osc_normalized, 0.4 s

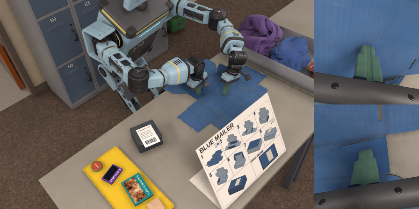R 508 -27 21, 0 11 -99, -12 -99 -11, 0. L 621 60 15, -9 -31 -95, -12 -94 32, 0. Base. Camera 1207 -1018 1188, -50 48 -72, 76 65 -9

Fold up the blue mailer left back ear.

[-0.007, -0.006, 0.088, -0.058, -0.047, -0.015, 1.00, 0.000, 0.000, 0.000, 0.000, 0.000, 0.000, 1.00, 0.000, 0.000, 0.000]
